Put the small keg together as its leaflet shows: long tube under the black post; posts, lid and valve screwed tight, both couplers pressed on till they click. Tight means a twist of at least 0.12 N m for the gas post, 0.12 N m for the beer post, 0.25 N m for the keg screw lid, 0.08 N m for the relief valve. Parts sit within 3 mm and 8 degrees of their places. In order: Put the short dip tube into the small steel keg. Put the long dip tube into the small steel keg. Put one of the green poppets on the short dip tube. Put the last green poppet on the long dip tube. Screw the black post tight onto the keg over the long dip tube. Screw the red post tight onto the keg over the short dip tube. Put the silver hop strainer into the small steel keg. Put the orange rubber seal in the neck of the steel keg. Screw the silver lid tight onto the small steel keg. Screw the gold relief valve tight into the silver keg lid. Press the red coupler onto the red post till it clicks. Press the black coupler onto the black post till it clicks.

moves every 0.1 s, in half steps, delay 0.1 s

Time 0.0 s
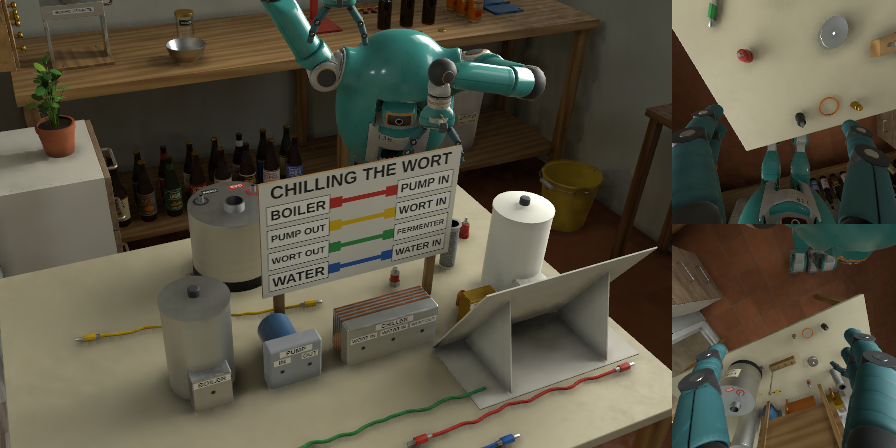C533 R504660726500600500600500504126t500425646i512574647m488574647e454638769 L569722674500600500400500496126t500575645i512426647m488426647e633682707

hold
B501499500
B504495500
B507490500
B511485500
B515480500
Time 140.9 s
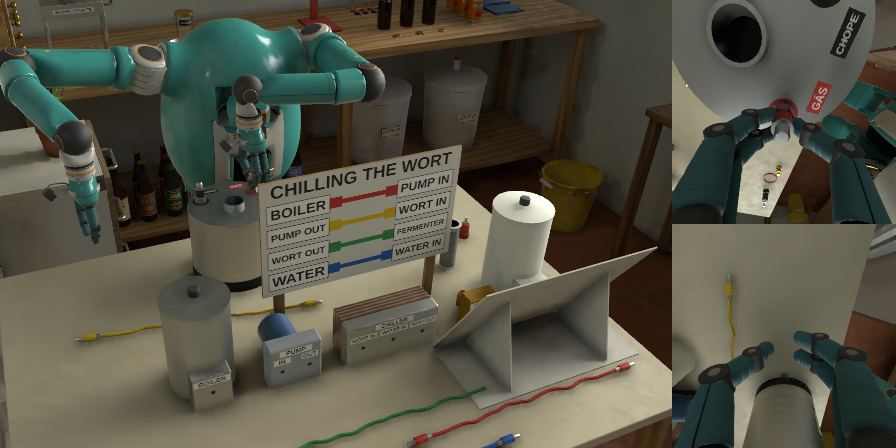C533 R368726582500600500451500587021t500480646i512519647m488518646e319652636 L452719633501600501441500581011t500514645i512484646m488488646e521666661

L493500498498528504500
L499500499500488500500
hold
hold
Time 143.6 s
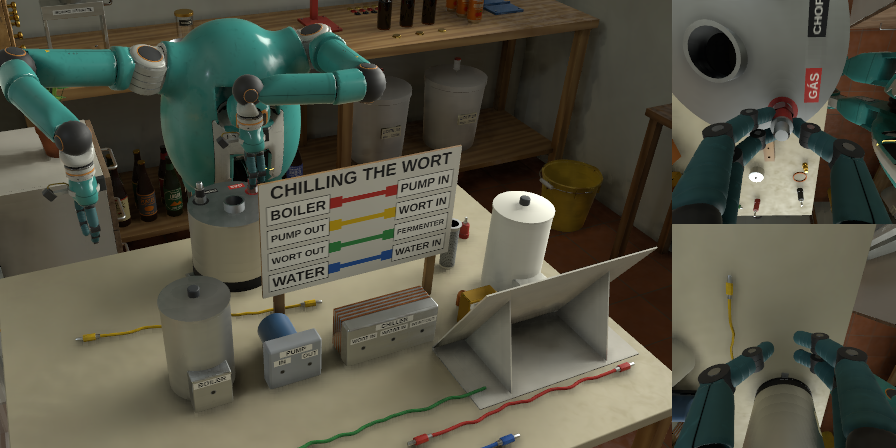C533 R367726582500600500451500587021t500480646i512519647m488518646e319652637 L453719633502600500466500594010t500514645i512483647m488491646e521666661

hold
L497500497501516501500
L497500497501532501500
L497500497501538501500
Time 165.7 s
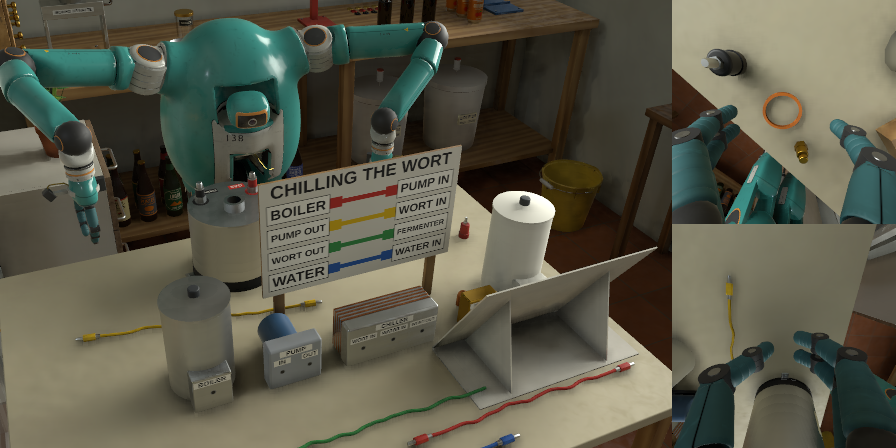C533 R367726581500600500451500587021t500480646i512519647m488518646e319652636 L535760684500600500468500405099t500560645i512443646m488444646e569663738

Lt500494500i500513498m500513498
Lt500493500i500512494m500512494
Lt500492500i500506498m500506497
Lt500491500i500505495m500504495
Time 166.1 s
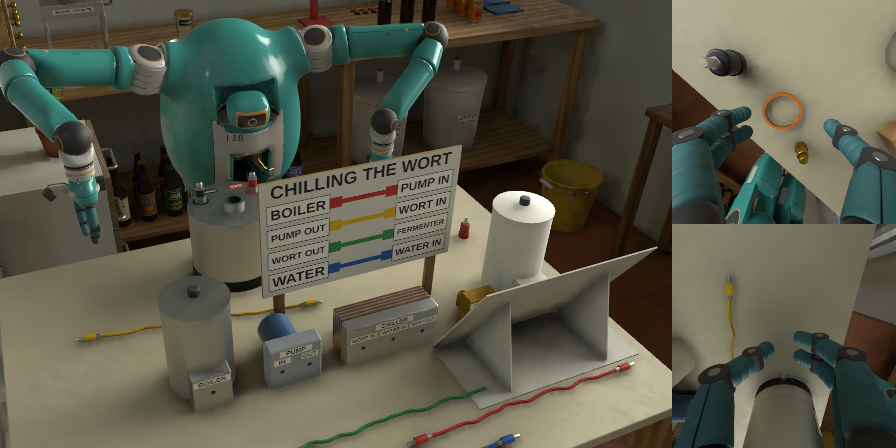C533 R367726581500600500451500587021t500480646i512519647m488518646e319652637 L535761684500600500468500405077t500553646i512459643m488459643e569663738

Lt500491496
Lt500491492
Lt500500501i500502499m500503499
L500504500t500499499i500500499m500501499
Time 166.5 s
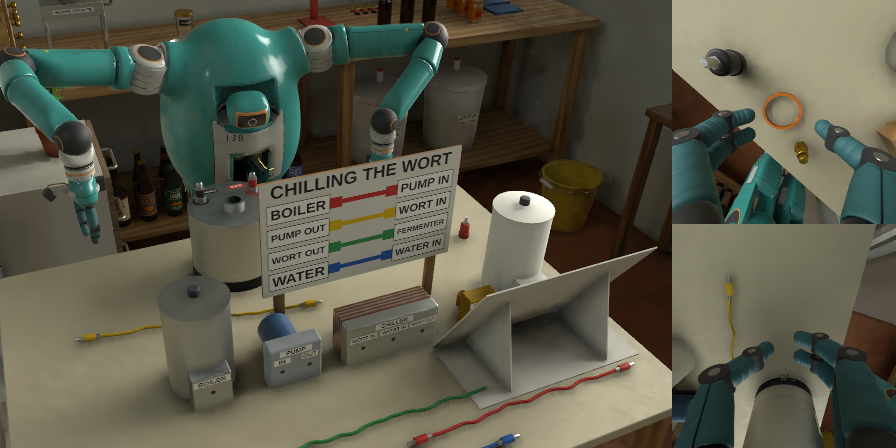C533 R367726581500600500451500587021t500480646i512519647m488518646e319652637 L535761684500600500468500405063t500541641i512462640m488462640e569663738

L496522504t500498499
L493540507t500493498i500502500m500502500
L496544507t500497496i500499500m500499500
L498538504t500497499i500502499m500502499
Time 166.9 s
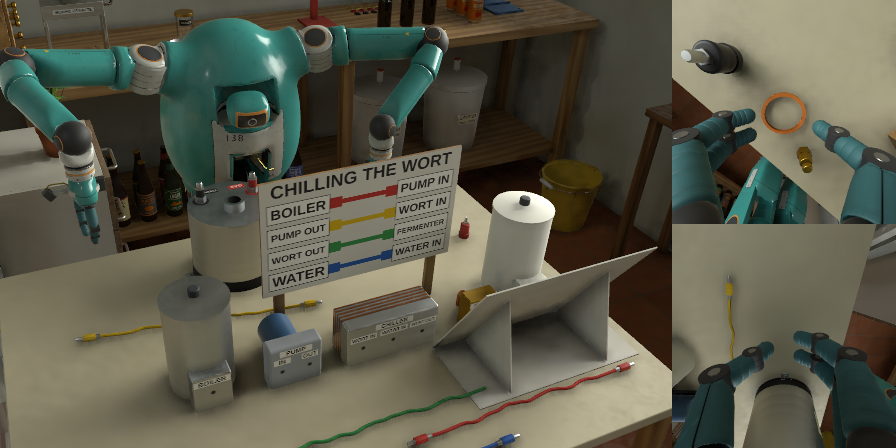C533 R367726581500600500451500587021t500480646i512519647m488518646e319652637 L534766685500600500468500405059t500539641i512463639m488463639e569666737

L499526501t500501498i500499500m500499500e502510487
L500512500t500500499i500501500m500501500
L499506499t500496499i500503499m500503499
L500506500t500498496i500502496m500502496
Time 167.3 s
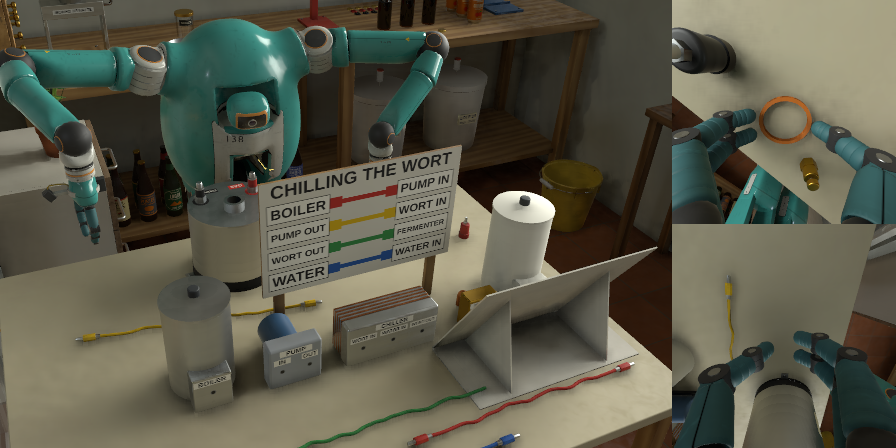C533 R367726581500600500451500587021t500480646i512519647m488518646e319653636 L534771685500600500468500405058t500538639i512463639m488464639e570669735

L500510500t500499499i500500499m500500499
L500510500t500498499i500501500m500501500
L500508500t500500496i500501496m500501496
Lt500500499i500500499m500500499
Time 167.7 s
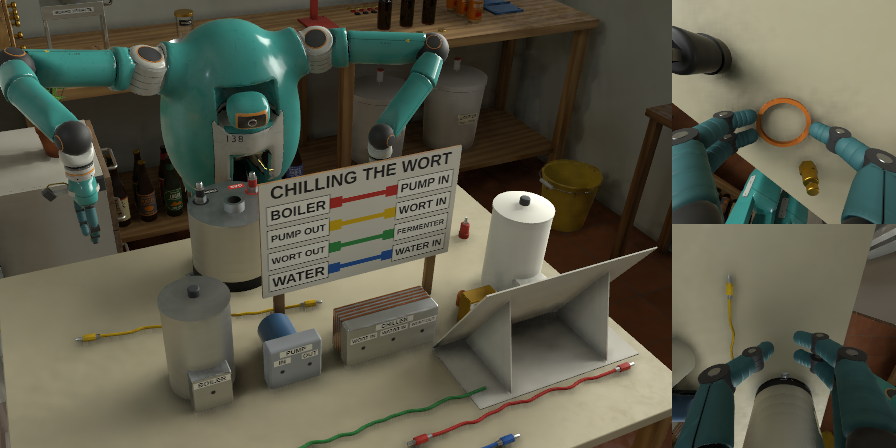C533 R367726581500600500451500587021t500480646i512519647m488518646e319652637 L534772685500600499468499405053t500535636i512465637m488465637e570670734

Lt500498500i500502499m500502499
L501502501t500498502
Lt500497500i500503499m500503499
Li500502498m500502498
L503506503t500497499
